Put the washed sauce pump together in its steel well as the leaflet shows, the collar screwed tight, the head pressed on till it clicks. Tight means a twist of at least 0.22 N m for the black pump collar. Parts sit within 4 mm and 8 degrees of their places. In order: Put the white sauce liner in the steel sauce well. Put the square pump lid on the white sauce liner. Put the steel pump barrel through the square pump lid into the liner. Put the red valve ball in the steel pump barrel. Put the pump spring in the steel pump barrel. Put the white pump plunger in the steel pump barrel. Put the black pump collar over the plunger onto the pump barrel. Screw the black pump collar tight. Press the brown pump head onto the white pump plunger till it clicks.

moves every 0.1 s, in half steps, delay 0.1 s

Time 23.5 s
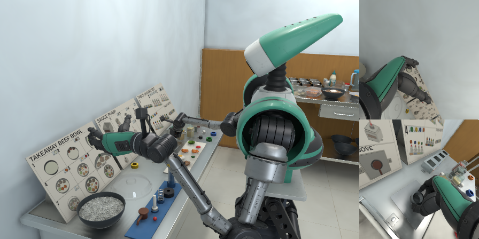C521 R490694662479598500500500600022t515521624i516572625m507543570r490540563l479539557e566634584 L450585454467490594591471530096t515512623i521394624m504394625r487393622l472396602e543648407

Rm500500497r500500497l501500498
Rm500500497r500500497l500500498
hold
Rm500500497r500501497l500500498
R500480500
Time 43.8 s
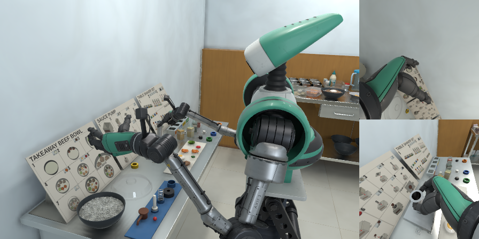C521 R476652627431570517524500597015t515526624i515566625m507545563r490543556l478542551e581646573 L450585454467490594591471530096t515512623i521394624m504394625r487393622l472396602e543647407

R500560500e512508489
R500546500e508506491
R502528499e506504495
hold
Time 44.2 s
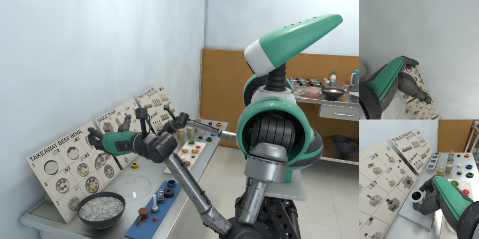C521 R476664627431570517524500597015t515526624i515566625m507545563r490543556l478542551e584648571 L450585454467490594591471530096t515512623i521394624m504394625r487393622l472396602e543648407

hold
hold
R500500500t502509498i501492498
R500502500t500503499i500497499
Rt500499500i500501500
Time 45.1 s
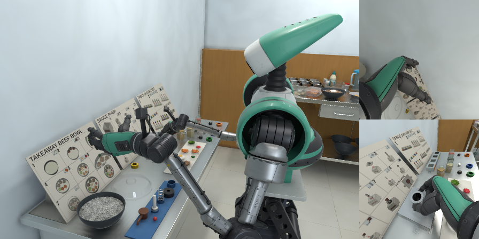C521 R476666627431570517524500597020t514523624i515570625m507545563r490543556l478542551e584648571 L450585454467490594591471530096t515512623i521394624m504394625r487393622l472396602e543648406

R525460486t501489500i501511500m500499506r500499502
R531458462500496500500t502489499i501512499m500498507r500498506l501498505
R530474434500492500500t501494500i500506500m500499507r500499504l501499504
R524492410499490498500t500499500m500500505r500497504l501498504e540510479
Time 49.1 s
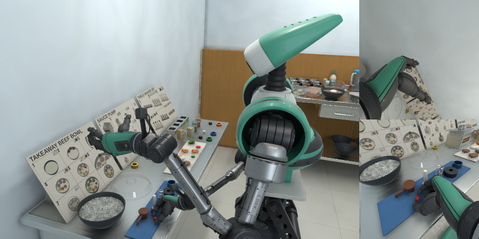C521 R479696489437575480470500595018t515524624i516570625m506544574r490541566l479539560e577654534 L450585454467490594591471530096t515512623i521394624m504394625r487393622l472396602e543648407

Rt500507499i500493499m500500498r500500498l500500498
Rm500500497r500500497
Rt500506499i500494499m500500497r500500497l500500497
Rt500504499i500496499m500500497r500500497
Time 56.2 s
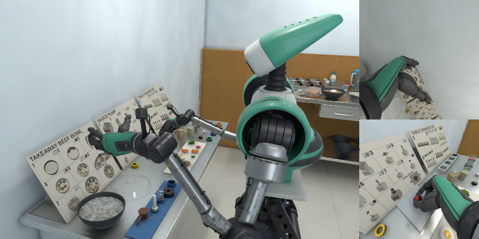C521 R476665627434575495493500600004t516534625i516560626m506544568r490541560l479540555e585649568 L450585454467490594591471530096t515512623i521394624m504394625r487393622l472396602e543648407

Rt500503499i500496499
Rt500501500i500499500
R500498500t500499500i500501500
R498496501t500499500i500501500
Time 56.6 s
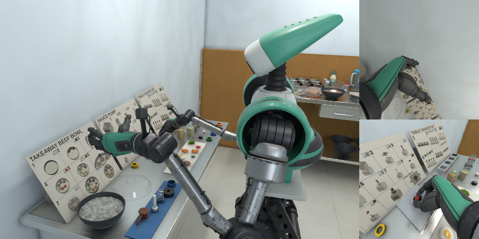C521 R476665627434575495493500600005t515533625i516561626m506544568r490541560l479540555e585649568 L450585454467490594591471530096t515512623i521394624m504394625r487393622l472396602e543648407

Rt500498500i500502500
R500496500t500497500i500503500
Rt500495500i499505500m500500501r500500501l500500501
R500496500t500490500i499510500m500499503r500499503l500500502
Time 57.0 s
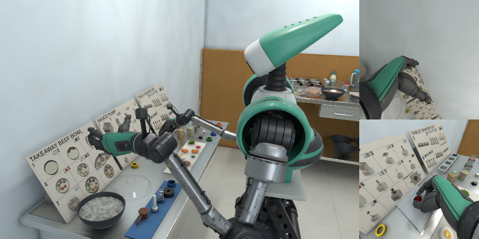C521 R476664627434575495493500600009t515530625i516564626m506544568r490541560l479540555e585649568 L450585454467490594591471530096t515512623i521394624m504394625r487393622l472396602e543648407

R502494499t500489500i499511500m500499504r500498503l500499504
R508484493i500508499r500499503
R515476484500498500500m500500502r500500502l500500502
R521478455501494502500m500500502r500500502l500500501
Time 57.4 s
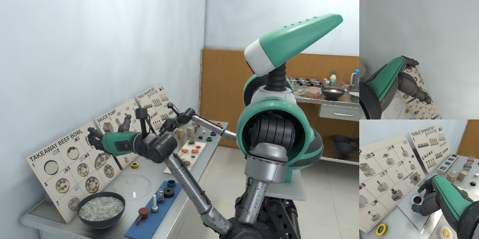C521 R478662626434575495493500600025t515519625i515575625m506543572r490540564l478539559e586649568 L450585454467490594591471530096t515512623i521394624m504394625r487393622l472396602e543648407

R522486425500490503500r500500502
R521502402500488503500
R517512392500486503500e548512458
R515518389500484503500e548510458
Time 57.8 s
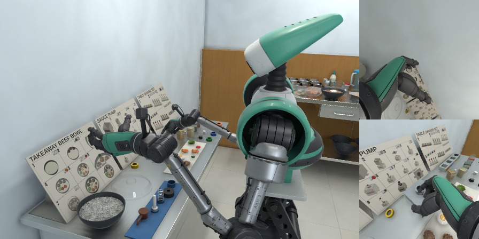C521 R482661607433574491485499599026t515518625i515575625m506543574r490540566l478539559e595652560 L450585454467490594591471530096t515512623i521394624m504394625r487393622l472396602e543648407

R513520390497484503500e546508455
R514520392497486503500e546502465
R514520392500486503500e549494483
R516522391500486503500e548494482
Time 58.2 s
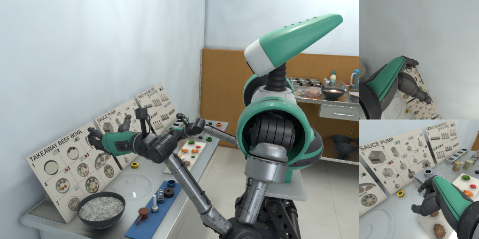C521 R485665584433572483475499597026t515518625i515575625m506543574r490540566l478539559e605653553 L450585454467490594591471530096t515512623i521394624m504394625r487393622l472396602e543648407

R516522391498484501500e542494482
R514520392497484503500e536492490
R514520392497486503500e532492485
R514520392498486504500e528494489
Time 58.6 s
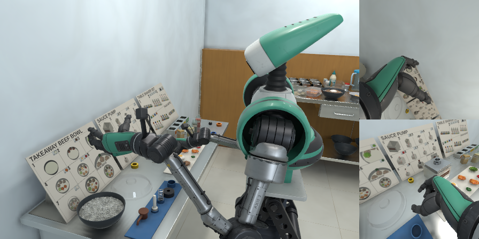C521 R488669562434571476466500594026t515518625i515575625m506543574r490540566l478539559e613651549 L450585454467490594591471530096t515512623i521394624m504394625r487393622l472396602e543648407

R514520392500486503500e522494494
R514522392498484501500e518496484
R512522392498484501500e509498486
R507530396497486503500e500500494
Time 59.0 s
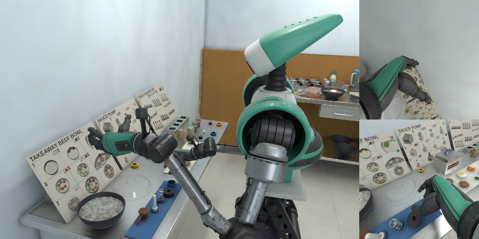C521 R491674539436570469456500590026t515518625i515575625m506543574r490540566l478539559e616651546 L450585454467490594591471530096t515512623i521394624m504394625r487393622l472396602e543648407

R498534406498488501500e487504503
R489534433498490501500e477506510
R484530461e477508507
R490520485
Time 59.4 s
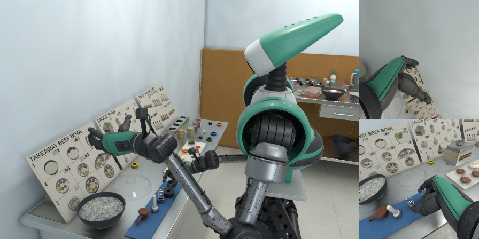C521 R489681524437569465451500587026t515518625i515575625m506543574r490540566l478539559e612652547 L450585454467490594591471530096t515512623i521394624m504394625r487393622l472396602e543648407

R496506495
hold
hold
hold
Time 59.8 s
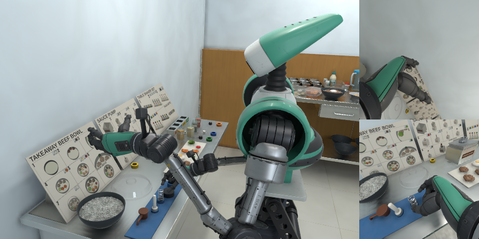C521 R488682523437569464451500587026t515518625i515575625m506543574r490540566l478539559e612652546 L450585454467490594591471530096t515512623i521394624m504394625r487393622l472396602e543648407

hold
R488514495500498500500t500502499i500499500
R475528487t500506499i500496500r500500499e471506507
R471534482t500503500i500499501r500501500e461508513
R475530487t500501500i500499500e468506506
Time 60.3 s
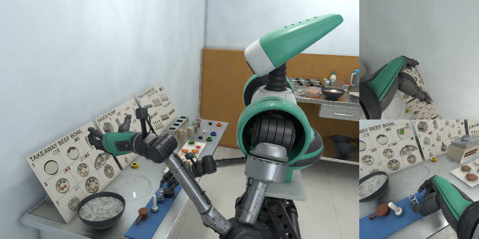C521 R485685521437569464450500587021t515522624i515573625m506543574r490540566l478539559e607653547 L450585454467490594591471530096t515512623i521394624m504394625r487393622l472396602e543647407

R486518493t500505499i500494499m500500499r500500499l501500499e483504499
Rt500499500i500498500m500500501r500499500l501500501
hold
Rt500497501r500500501l500500501
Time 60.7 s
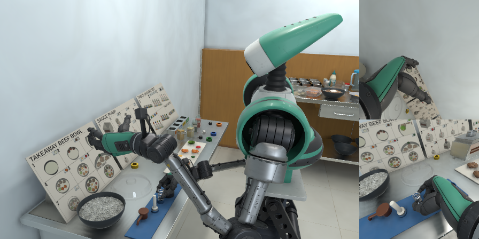C521 R483688520437569464450500587019t515524624i515571625m506543574r490540566l479539559e605654547 L450585454467490594591471530096t515512623i521394624m504394625r487393622l472396602e543648407

R500500500m500501500
hold
Rt500506500i500494500
hold
Rt500506500i500494500
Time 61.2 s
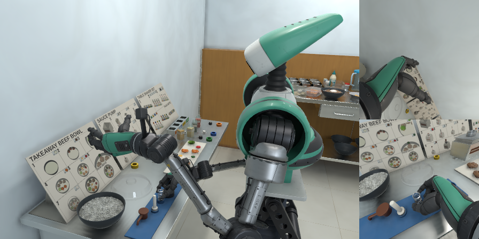C521 R483689520437569464450500587015t515526625i516568626m506544574r490540566l479539560e605654547 L450585454467490594591471530096t515512623i521394624m504394625r487393622l472396602e543648407

Rt500505500i500494500
Rt500505500i500494500
Rt499500500
Rt500504498i500495498r500500499l500500499
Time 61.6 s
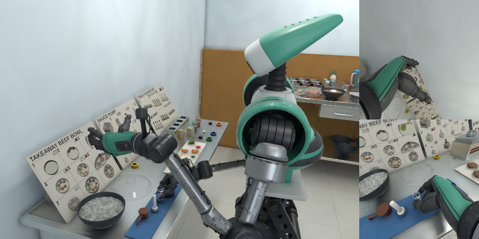C521 R483688520437569464450500587011t515528625i515564626m506544574r490540566l479539560e605654547 L450585454467490594591471530096t515512623i521394624m504394625r487393622l472396602e543648407

Rt501508497i501492497m500500497r500500497l500500497
Rt501509498i501494498
Rt501509498i501493498m500500497r500500497l501500497
Rm500500497r500500497l501501497
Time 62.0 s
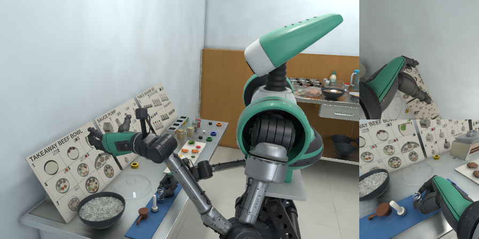C521 R483689520437569464450500587009t515529624i516563625m506544571r490540563l479539557e605654547 L450585454467490594591471530096t515512623i521394624m504394625r487393622l472396602e543648407

R500484500m500500497r500500497
R498460501m500500497r500500497l500500498
R499434514500502500500t501507499i501494499m500500497r500501498l500501498
R498418534502504499500t500505499i500495499e494500521
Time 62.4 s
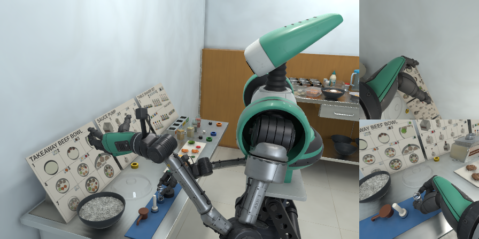C521 R483681521437569464450500587010t515529624i515563626m506544567r491540559l479540554e605653548 L450585454467490594591471530096t515512623i521394624m504394625r487393622l472396602e543648407

R496418556503506497500m500500499r499502500l500501500e488498529
R492428579503510495500m500500501r499501501l500500501e482498531
R491440590502512493500e481496530
R491452599503514492500e479496534
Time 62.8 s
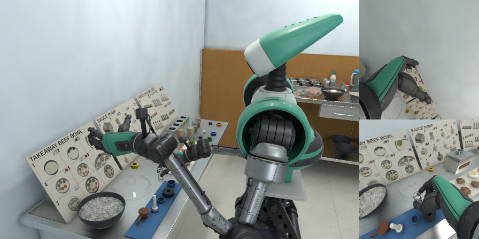C521 R482666536437571469456500590010t515529624i515563626m506544567r490542560l479541554e602653554 L450585454467490594591471530096t515512623i521394624m504394625r487393622l472396602e543648407

R490462601505514493500e481494536
R490468604505514493500e479494537
R490472607503514492500e479492537
R490474610503514492500
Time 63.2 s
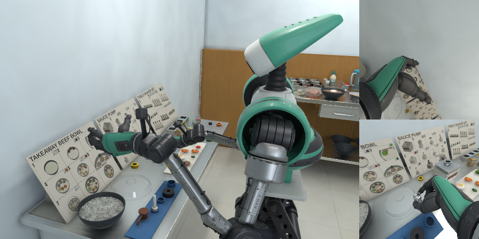C521 R480659558439575477465500594010t515529624i515563626m506544567r490542560l479541554e598652562 L450585454467490594591471530096t515512623i521394624m504394625r487393622l472396602e543648407

R490478610503514492500
R491482609502514493500
R490482607502514493500e475486538
R490482607503514492500e473482542
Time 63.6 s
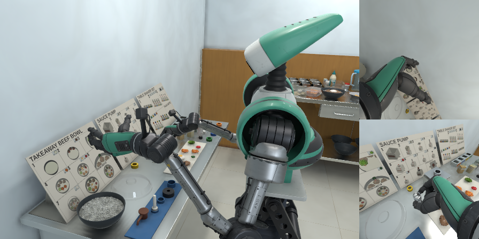C521 R478656578441579483473500596010t515529624i515563626m506544567r490542560l479541554e594650566 L450585454467490594591471530096t515512623i521394624m504394625r487393622l472396602e543648407

R490482610503514492500
R490482610502514493500t501506499
R491484609502514493500
R490484607502514493500t501507498i501493498
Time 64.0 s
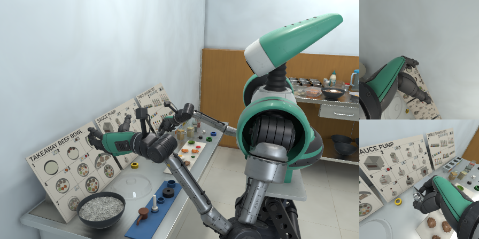C521 R476652603444582490483500599010t515529625i515563626m506544567r490542560l479541554e586645576 L450585454467491594591471530096t515512623i521394624m504394625r487393622l472396602e543648407

R491490606503512492500i501492498m500500499r500500499e468474536
R490498601502512493500t500508498m500500498r500501498l500500499e469474535
R495510582500512494500e477480523
R497524551502508496500m500500498l500500499
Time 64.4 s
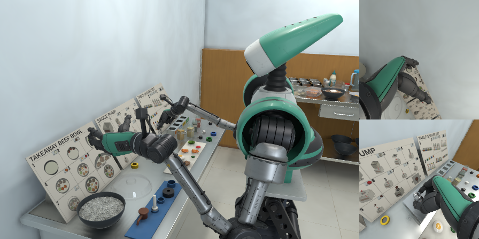C521 R474652624448585495492501600009t515529624i515563626m506544566r490542558l478541553e580640582 L450585454467491594591471530096t515512623i521394624m504394625r487393622l472396602e543648406

R497524521r500500499
R498514504
hold
hold
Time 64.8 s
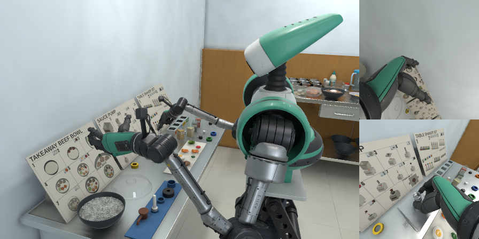C521 R474655627449586497493500600009t515529624i515563626m507544565r490542558l478541553e580640582 L450585454467490594591471530096t515512623i521394624m504394625r487393622l472396602e543648407

hold
R500502500
R497506500499500498500
R494508500
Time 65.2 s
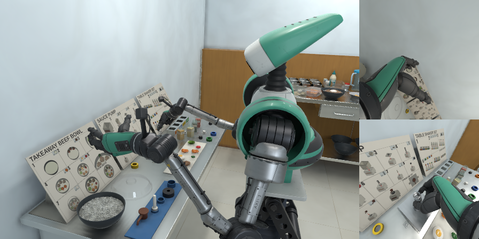C521 R474656627449586496493500600009t515529624i515563626m507544565r490542558l478541553e579640582 L450585454467490594591471530096t515512623i521394624m504394625r487393622l472396602e543648407

R494508500
R496510501
R496512501
R497510500500500503500
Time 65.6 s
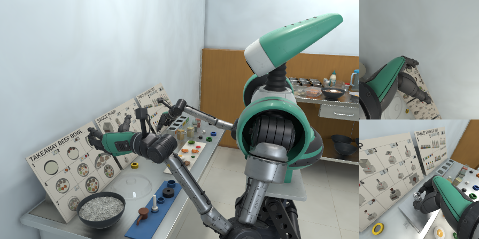C521 R473658627449586496493500600009t515529624i515563626m507544565r490542558l478541553e579640582 L450585454467490594591471530096t515512623i521394624m504394625r487393622l472396602e543648407

R504510499499500511500
R510510499499500520500
R508506501497500518500
hold
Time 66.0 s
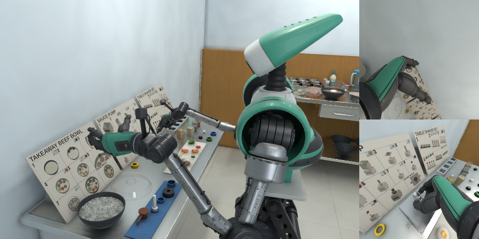C521 R473660627441580495493501600009t515529624i515563626m507544565r490542558l478541553e583643579 L450585454467490594591471529096t515512623i521394624m504394625r487393622l472396602e543648407

hold
R500500500
hold
R503502500500500503500
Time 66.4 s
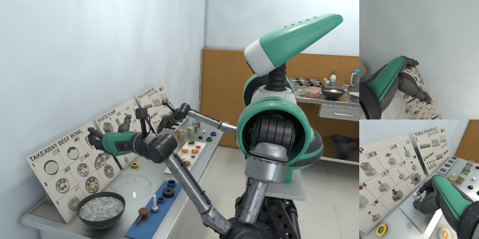C521 R473660627440580495493501600009t515529624i515563626m507544565r490542558l478541553e583643579 L450585454467490594591471530096t515512623i521394624m504394625r487393622l472396602e543648407

R506502500499500508500
R507504499499500511500
R508504501499502511500
R506508500499502511500
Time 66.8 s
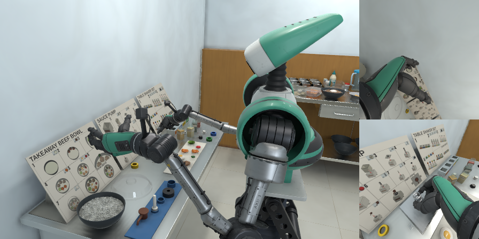C521 R475660627435576495493501600009t515529624i515563626m507544565r490542558l478541553e586644578 L450585454467490594591471530096t515512623i521394624m504394625r487393622l472396602e543648407

R506508500501500513500
R506514500501500513500
R506520500499500511500
R506518500499500508500
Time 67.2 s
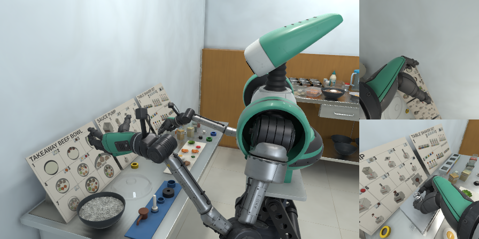C521 R475663627429570495493500600009t515529624i515563626m507544565r490542558l478541553e590646575 L450585454467490594591471530096t515512623i521394624m504394625r487393622l472396602e543648407

R503508500
hold
hold
R500502500t501505499i501494498
Rt500501500i500499500
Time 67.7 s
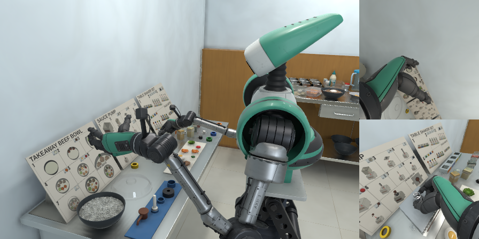C521 R476664627427569495493500600009t515529624i515563626m507544565r490542558l478541553e591646574 L450585454467490594591471530096t515512623i521394624m504394625r487393622l472396602e543648407

R500502500t500499500i500501500
R500502500t500499500i500502500
R500502500t500498500i500502500
R502498499t500498500i500502500
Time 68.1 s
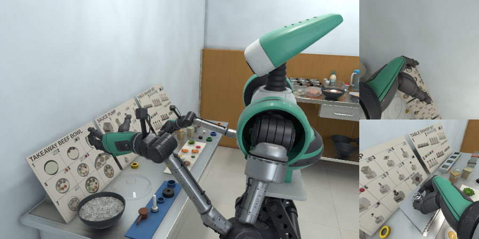C521 R476665627427569495493500600012t514528624i515565626m507544565r490542558l478541553e591647574 L450585454467490594591471530096t515512623i521394624m504394625r487393622l472396602e543648407

R511482498t500494500i500507500m500500502r500500502l500500502
R522464492t501489500i500512500r500500503l501498503e523494511
R528464468500496500500t501491500m500499507r500500504l501498503
R525480441500492500500i500505500m500499507r500500503l501499503
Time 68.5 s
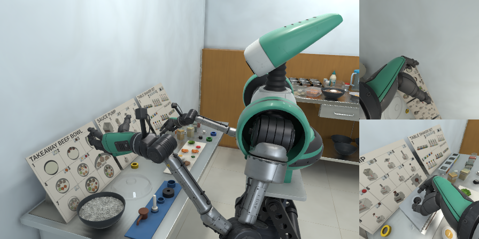C521 R479660624427569495493500600027t515518625i515576626m507544568r490542561l479539556e595646575 L450585454467490594591471529096t515512623i521394624m504394625r487393622l472396602e543648407

R517496416500490500500m500500506
R511506400500488500500r500500502l500500502
R507512393500488500500r500500502l500500502e528514462
R506514394498488501500e527510464
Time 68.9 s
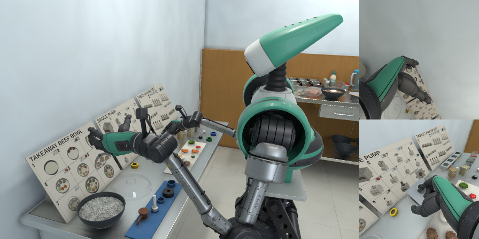C521 R482660605428569489485500599030t515516624i515577626m507544574r490542564l479539558e602649567 L450585454467490594591471530096t515512623i521394624m504394625r487393622l472396602e543648407

R507516396498488501500r500499501
R507514396500488500500r500499501
R506516394500488500500
R504516395498486501500r500499501e518506463
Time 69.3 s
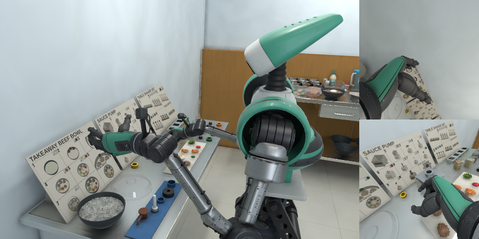C521 R484663583429568484477500597030t515516625i515577626m507544574r490541565l479539559e606651558 L450585454467490594591471530096t515512623i521394624m504394625r487393622l472396602e543648407

R504516395498486501500e518504466
R506516394500488500500e517504461
R506516394500488500500e514504464
R506514394500488500500e511500479
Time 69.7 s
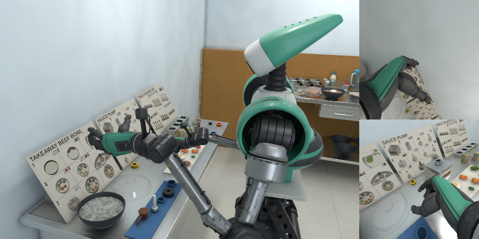C521 R485667561430568477469500595030t515516625i515577626m507544574r490540566l479539559e610652550 L450585454467490594591471530096t515512623i521394624m504394625r487393622l472396602e543648407

R507516396500488500500e509500489
R505516397498488501500e504500486
R505518397498488501500e497502497
R504516395500486500500e492502497
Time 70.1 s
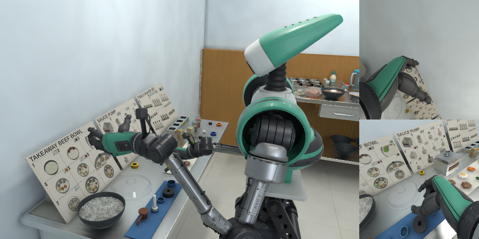C521 R486670539432568472461500592030t515516625i515577626m507544574r490540566l479539559e610652547 L450585454467490594591471530096t515512623i521394624m504394625r487393622l472396602e543648407

R504516395500486500500e484504503
R503518397500488500500e479506497
R498526403500488500500e467508502
R492530412498488501500e457508506
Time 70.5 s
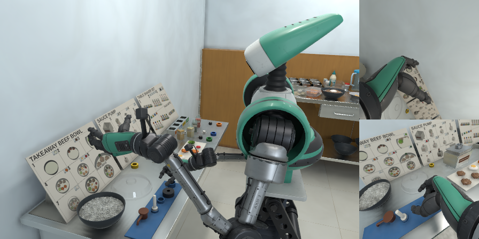C521 R486674517435568466454499589030t515516625i515577626m507544574r490540566l479539559e606653547 L450585454467490594591471530096t515512623i521394624m504394625r487393622l472396602e543648407

R486532438e455506513
R483528465499496498500e464504505
R488516486
R496506495
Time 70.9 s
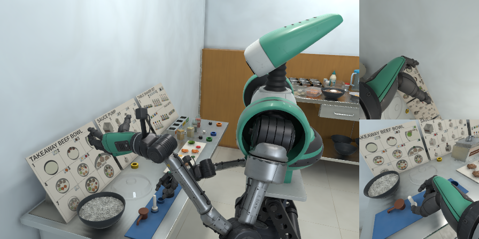C521 R483680508436568464451500587030t515516625i515577626m507544574r490540566l479539559e599654548 L450585454467490594591471530096t515512623i521394624m504394625r487393622l472396602e543648406

hold
hold
hold
hold
R488512492501500502500t500506500i500493500e480500507
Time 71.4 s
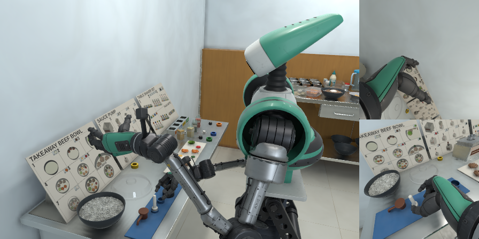C521 R483680508436568463450500587030t515516625i515577626m507544574r490540566l479539559e599654548 L450585454467490594591471530096t515512623i521394624m504394625r487393622l472396602e543648407

R477526486t500511500e461502510
R471532485i500493500e460502503
R475532487t500504500i500494500e466500501
R485518492i500495499e477500504
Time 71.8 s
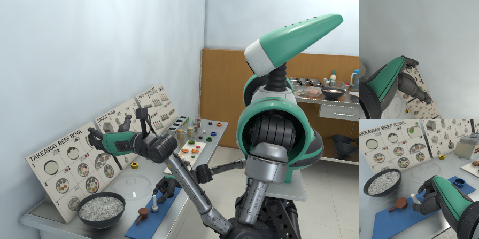C521 R478685505436567464450499587016t515526625i515570626m507544574r490540566l479539559e591655549 L450585454467490594591471530096t515512623i521394624m504394625r487393622l472396602e543648407

Rt500506499i501491498m500500498r500500498l500500499
Rt500502500i500499500m500500501r500500501l500500501
Rr500500501l500500501
R500500500
